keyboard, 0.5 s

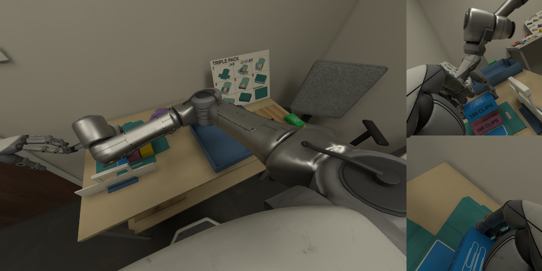R -367 494 337, 1 100 -1, -45 1 89, 89, tips 10 0 135, 25 104 136, 7 105 136, -11 104 132. L -546 435 240, 51 86 6, -77 49 -40, 104, tips 9 10 133, 25 -112 135, 6 -112 136, -11 -113 131. Base. Camera 586, 0 78 63, 100 0 0

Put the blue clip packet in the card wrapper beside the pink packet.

R> a34 f18 s8 x15 thumb -1 0 -1
